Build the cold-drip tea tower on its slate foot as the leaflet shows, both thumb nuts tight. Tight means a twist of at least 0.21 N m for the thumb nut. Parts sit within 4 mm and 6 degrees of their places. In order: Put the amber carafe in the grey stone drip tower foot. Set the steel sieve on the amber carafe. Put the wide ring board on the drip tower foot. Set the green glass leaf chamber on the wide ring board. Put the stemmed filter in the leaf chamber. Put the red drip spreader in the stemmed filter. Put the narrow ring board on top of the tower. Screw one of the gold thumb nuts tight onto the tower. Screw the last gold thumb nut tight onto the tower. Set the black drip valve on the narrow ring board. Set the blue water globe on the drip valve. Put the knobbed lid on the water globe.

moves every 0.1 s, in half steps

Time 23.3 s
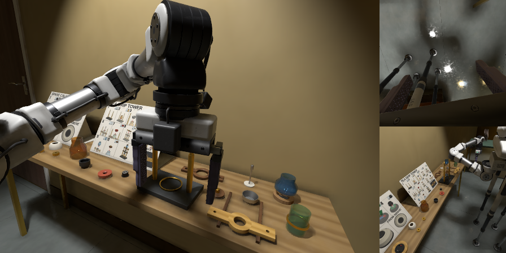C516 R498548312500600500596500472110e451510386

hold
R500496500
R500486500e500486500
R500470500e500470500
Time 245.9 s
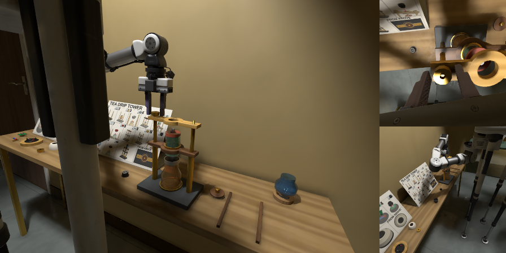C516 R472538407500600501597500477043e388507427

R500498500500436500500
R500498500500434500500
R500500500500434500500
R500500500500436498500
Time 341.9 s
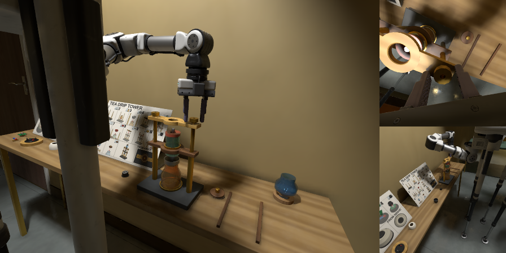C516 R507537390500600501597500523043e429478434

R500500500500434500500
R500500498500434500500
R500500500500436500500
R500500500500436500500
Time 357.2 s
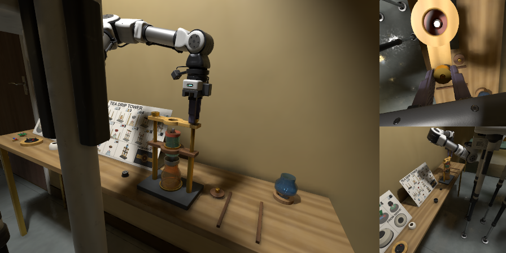C516 R507537390499600500543500590028e427467429

R500500500500582500500
R500500500500584500500
R500500500500584500500
R500500500500584500500
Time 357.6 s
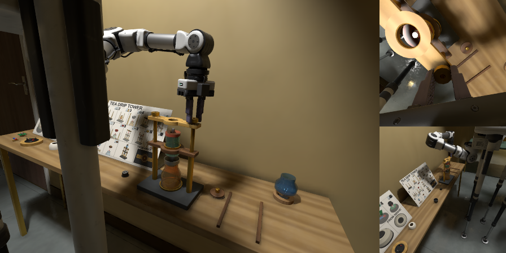C516 R507537390499600501586500551028e428476433

R500500500500584500500
R500500500500584500500
R500500500500584500500
R500500500500584500500
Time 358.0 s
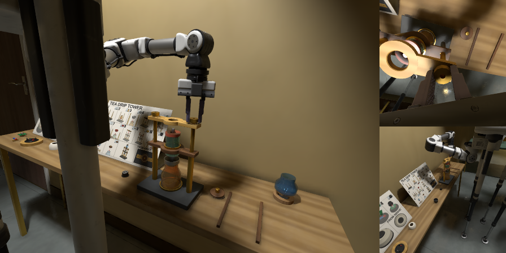C516 R507537389500600501600500493028e430484436

R500500500500584500500
R500500500500582500500
R500500500500582500500
R500500500500584500500
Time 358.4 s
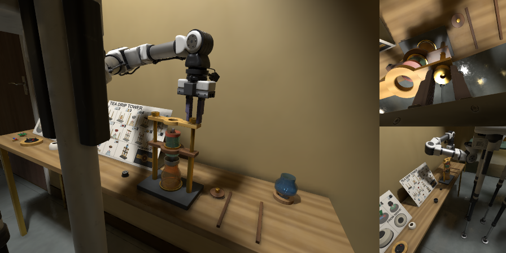C516 R507537389500600501579500439028e432492438

R500500500500584500500
R500500500500584500500
R500500500500584500500
R500500500500584500500
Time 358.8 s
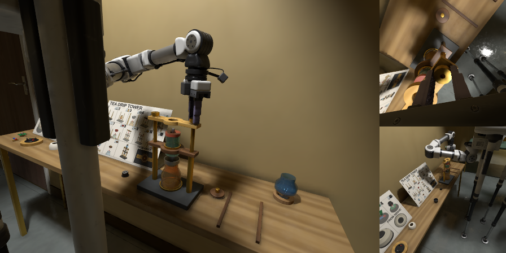C516 R507537389501600501530500405028e434499440

R500500500500584500500
R500500500500584500500
R500500500500566500500
R500500500500534500500
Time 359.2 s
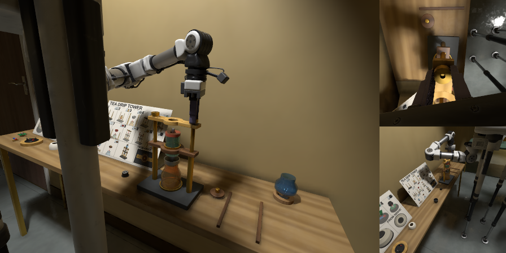C516 R507537389501600500475500403028e436505440

hold
hold
R500500500500500500515
hold
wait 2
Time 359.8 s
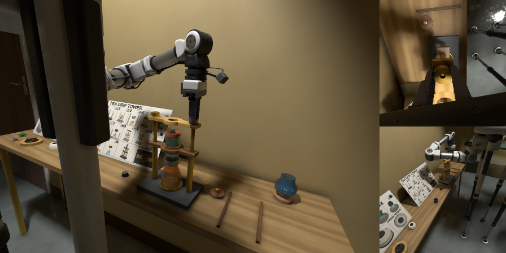C516 R507537389501600500471500404033e437505440

hold
hold
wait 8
R500500500500486500500
R500500500500462500500
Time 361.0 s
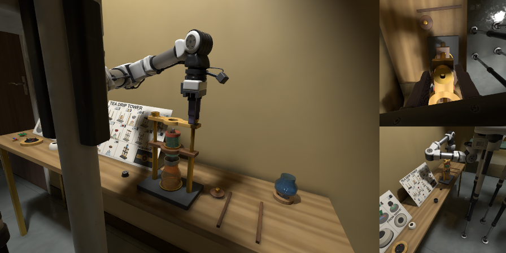C516 R507537389501600500474500403043e436505440

R500500500500442500500
R500500500500436500500
R500500500500436500500
R500500500500436500500
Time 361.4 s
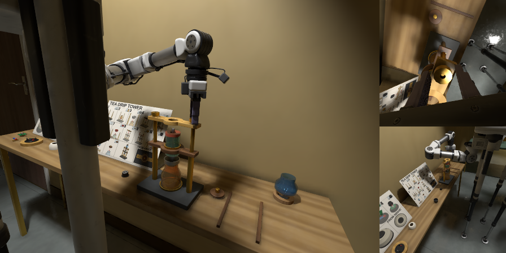C516 R507538389501600501517500401043e435500440

R500500500500434500500
R500500500500434500500
R500500500500436500500
R500498500500436500500
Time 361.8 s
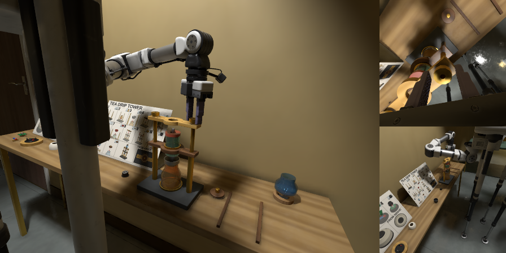C516 R507538389500600501559501420043e433495439

R500498500500436500500
R500500500500436500500
R500500500500434500500
R500500500500434500500
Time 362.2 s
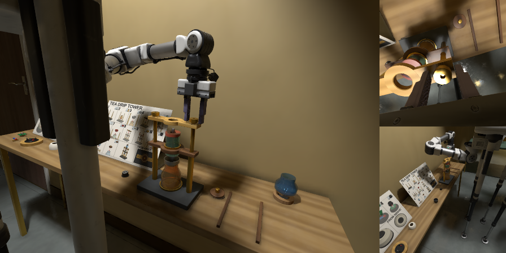C516 R507537389500600501589501455043e432489438

R500500500500436500500
R498500500500436500500
R498500500500436498500
R500500500500436498500
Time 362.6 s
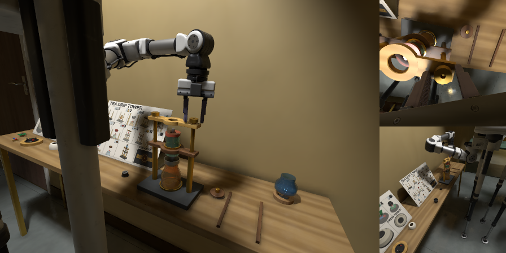C516 R507537390499600501600501500043e430483436

R500500500500436500500
R500500500498434500500
R500500500500434500500
R500500500500436500500
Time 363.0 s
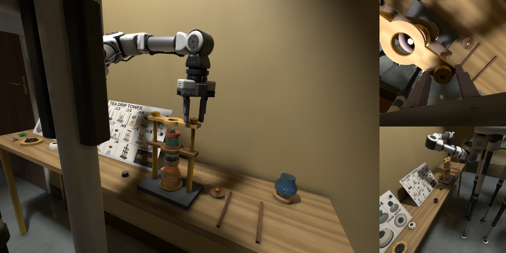C516 R507538390499600501589500545043e429477434

R500500500500436500500
R500500500500436500500
R500500500500436500500
R500500500500436500500
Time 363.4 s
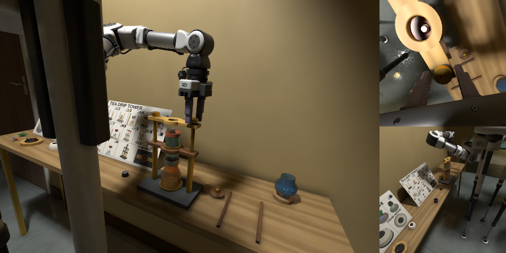C516 R506538390498600500560501580043e428471431

R500500500500436500500
R500498500500448500500
hold
hold
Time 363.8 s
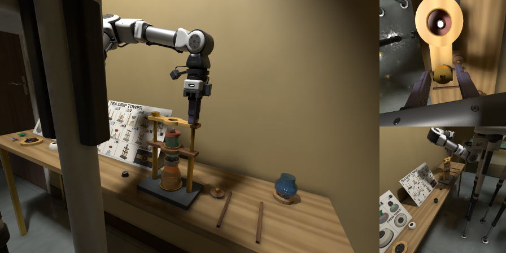C516 R506537390498600500529501596043e427466428

R500502500500500500500
hold
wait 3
R500500500500500500493
hold
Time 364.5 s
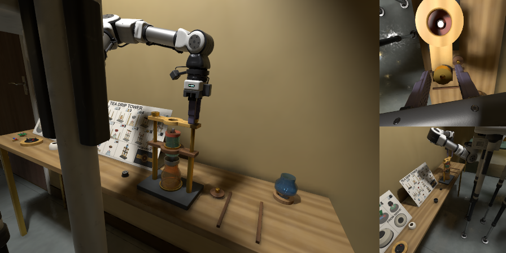C516 R506538390498600500529501596043e427466428

hold
R500500500500500500504
R500500500500500500493
hold
R500500500500500500493
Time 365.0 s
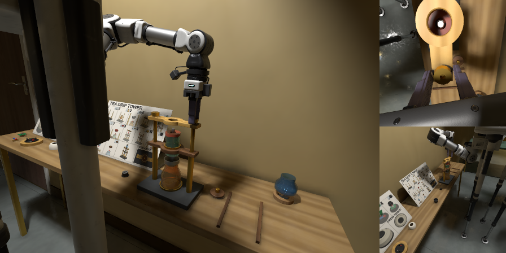C516 R506538390498600500529501596036e427466428

R500500500500500500504
R500500500500500500493
hold
hold
R500500500500500500504
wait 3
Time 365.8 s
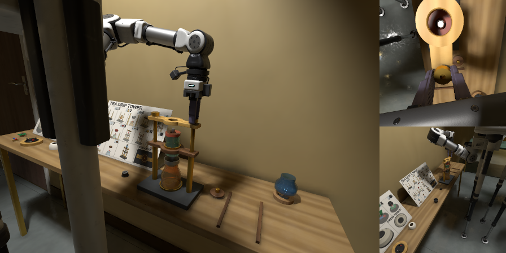C516 R506538390498600500529501596028e427466428

R500500500500500500504
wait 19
R500500500500518500500
R500500500500550500500
R500500500500574500500
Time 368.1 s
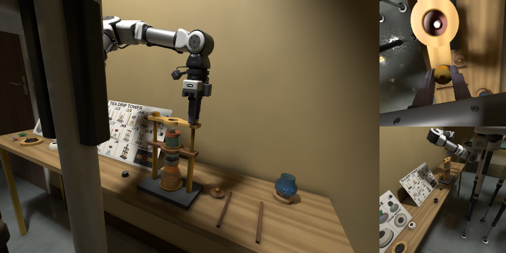C516 R506538390498600500543500590028e427468430

R500500500500582500500
R500500500500584500500
R500500500498584500500
R500500500498584500500
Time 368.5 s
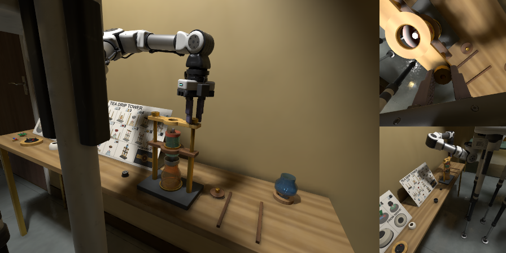C516 R507538390499600501586501550028e429477434

R500500500500584500500
R500500500500584500500
R500500500500584500500
R500500500500584500500
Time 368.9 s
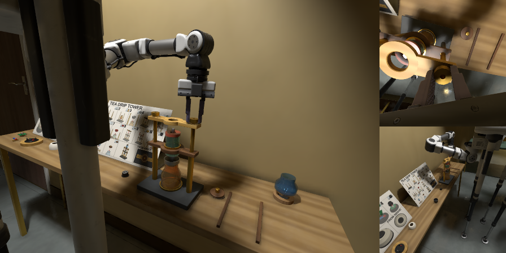C516 R507538390500600501600500493028e430485437

R500500500500582500500
R500500500500582500500
R500500500500584500500
R500500500500584500500
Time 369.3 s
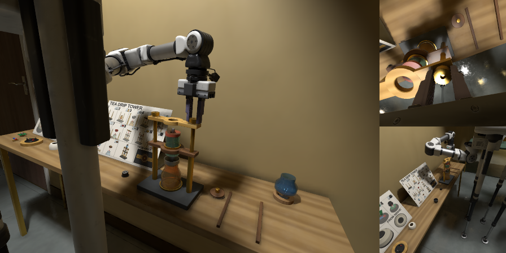C516 R507538389500600501578500438028e432492439

R500500500500584500500
R500500500500584500500
R500500500500584500500
R500500500500584500500
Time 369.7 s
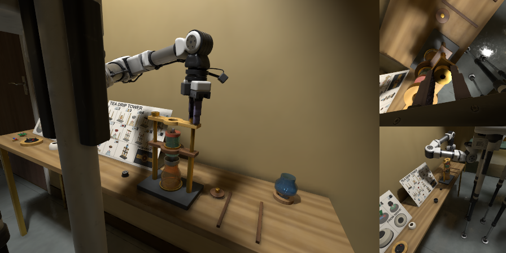C516 R507538389501600501530500405028e434500440

R500500500500584500500
R500500500500584500500
R500500500500566500500
hold
